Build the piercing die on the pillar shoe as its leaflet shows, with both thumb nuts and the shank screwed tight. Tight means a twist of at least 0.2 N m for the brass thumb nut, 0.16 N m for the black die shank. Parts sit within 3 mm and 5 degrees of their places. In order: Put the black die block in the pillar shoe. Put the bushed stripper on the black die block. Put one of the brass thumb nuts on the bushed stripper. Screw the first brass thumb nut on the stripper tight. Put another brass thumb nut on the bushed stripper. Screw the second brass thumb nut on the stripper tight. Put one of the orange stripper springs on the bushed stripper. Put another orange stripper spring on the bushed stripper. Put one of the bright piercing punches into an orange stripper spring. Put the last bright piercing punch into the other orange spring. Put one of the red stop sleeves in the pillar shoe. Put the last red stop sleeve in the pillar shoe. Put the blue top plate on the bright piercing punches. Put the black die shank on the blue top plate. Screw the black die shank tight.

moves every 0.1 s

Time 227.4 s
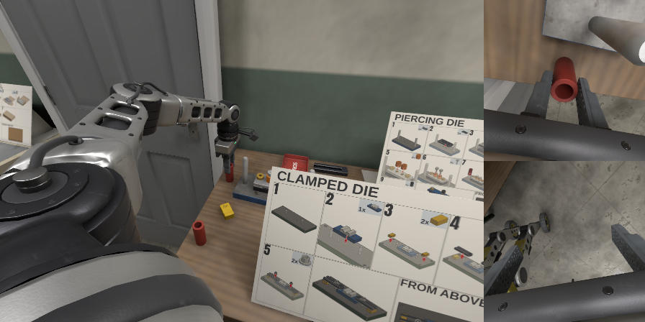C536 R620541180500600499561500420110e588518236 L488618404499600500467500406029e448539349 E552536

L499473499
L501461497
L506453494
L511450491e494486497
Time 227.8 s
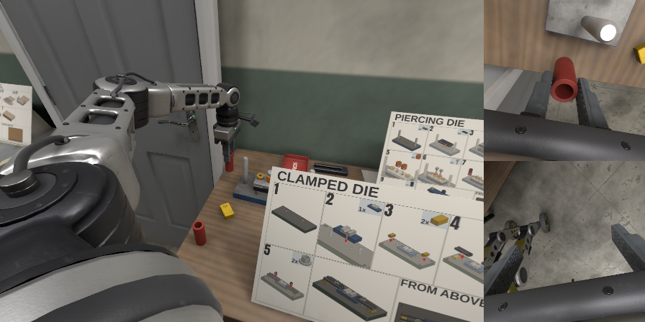C536 R620541180500600499561500420110e588518236 L489603403500600500467500406029e444535348 E552536

L514449489e498485499
L515448488e500486499
L513452488
L511459489
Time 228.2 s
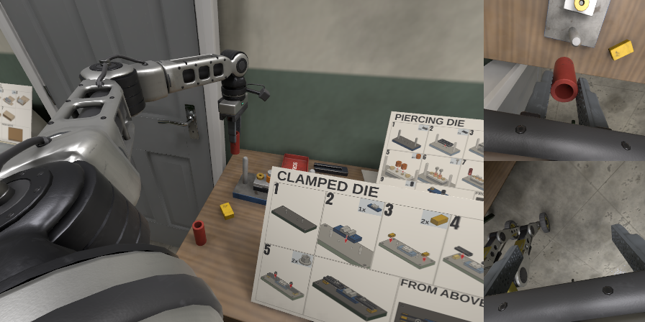C536 R620541180500600499561500420110e588518236 L494581398500600500467500406029e443529348 E552536

L508471493
L506482496
L503492498
hold
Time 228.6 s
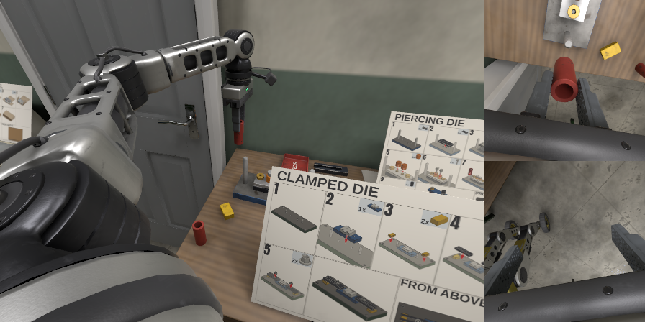C536 R620541180500600499561500420110e588518236 L497573396500600500467500406029e444527348 E552536

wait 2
L500499500
hold
L503500499
L507503497
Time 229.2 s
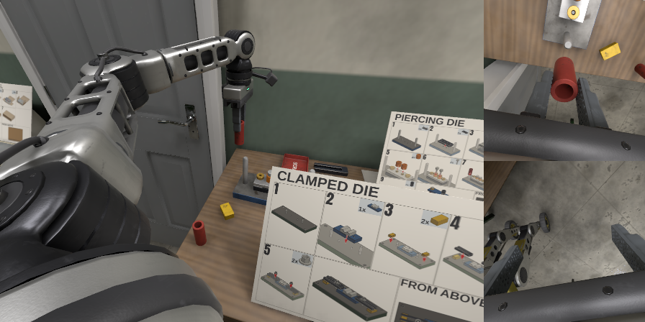C536 R620541180500600499561500420110e588518236 L498573395500600500467500406029e444527348 E552536

L511509495
L513514494
L509519496
L504520499
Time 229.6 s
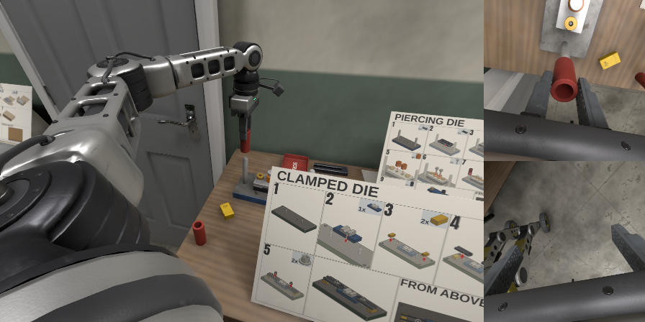C536 R620541180500600499561500420110e588518236 L502580393499600500467500406029e446528349 E552536

L501516500
L500510500
hold
hold
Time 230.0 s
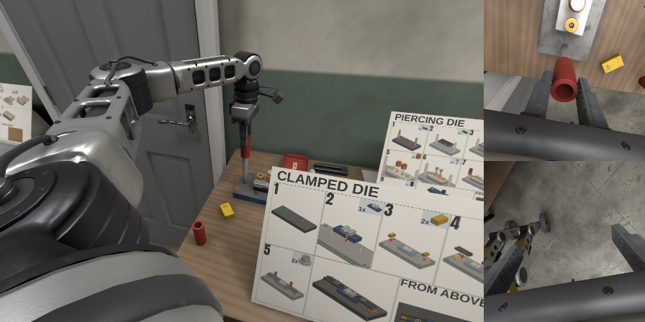C536 R620541180500600499561500420110e588518236 L502584394500600500467500406029e446530349 E552536

L500499500
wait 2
L500500499
L500501498500500499500
L500503498
L500504499
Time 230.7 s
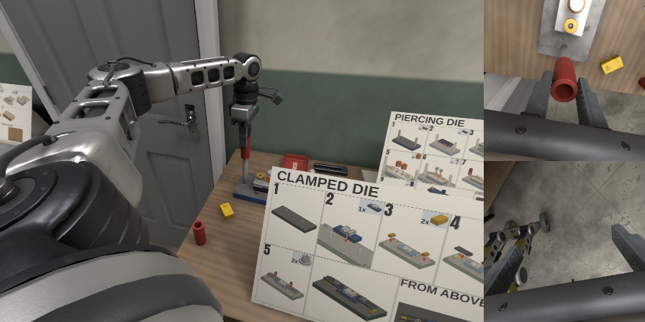C536 R620541180500600499561500420110e588518236 L502585393501600500467500406029e445530349 E552536

L500504500
L500504500
L500502499
hold
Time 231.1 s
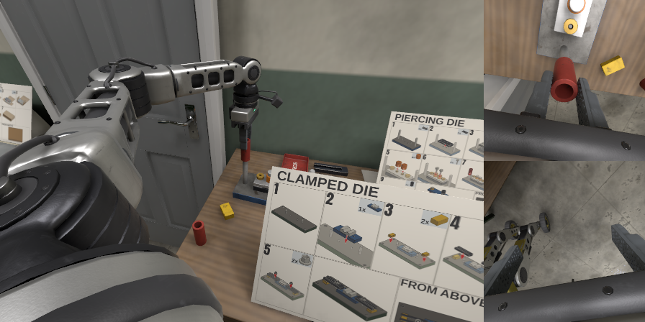C536 R620541180500600499561500420110e588518236 L502587393501600500467500406029e445531348 E552536

hold
hold
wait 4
L501504499
L501510499
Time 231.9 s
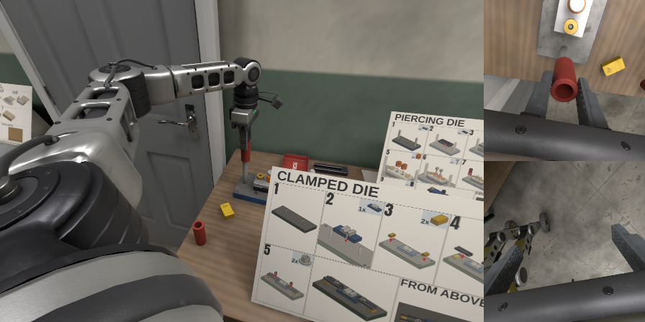C536 R620541180500600499561500420110e588518236 L502588393500600500467500406029e445531349 E552536

L501517499
L500522499
L500526499e503503501
L500527499
